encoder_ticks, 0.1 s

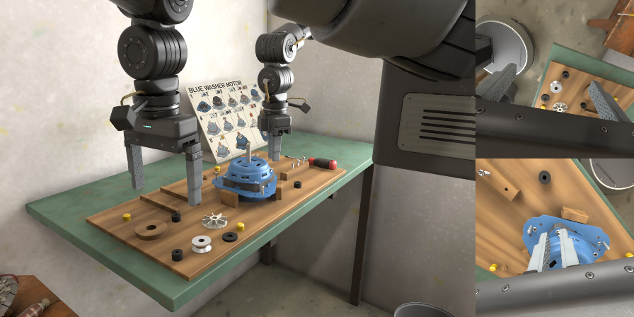R joints 99 28 -115 114 -68 -1 123, 466 -200 119, 0 0 -100, -77 63 0, 16. L joints 112 41 -114 130 -72 7 86, 421 272 204, 0 0 -100, 100 1 0, 110. Torso joints 766. Base. Camera 39 647 430, 51 -80 -32, -84 -54 -1
3172,2364,743,3342,1273,2038,3452,16,3327,2518,748,3522,1225,2130,3028,110,766,0,0,2048

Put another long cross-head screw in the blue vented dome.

3189,2429,716,3350,1284,2040,3251,24,3329,2516,749,3522,1224,2133,3030,110,765,0,0,2048
